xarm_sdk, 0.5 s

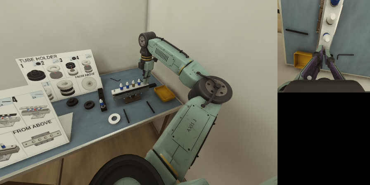R 723 -210 124, 0 0 -100, 94 33 0, 4. Base. Head -16 43. Camera 236 -23 493, 70 -20 -68, -28 -96 0
arm.set_servo_cartesian([722.9, -210.1, 123.6, -179.8, 0.1, 109.1])
arm.set_gripper_position(30)
base.move(0.0, 0.0, 0.0)
head.move(-16.1, 42.9)

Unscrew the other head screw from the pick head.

arm.set_servo_cartesian([721.6, -209.4, 124.0, -179.9, -0.1, 170.2])
arm.set_gripper_position(0)
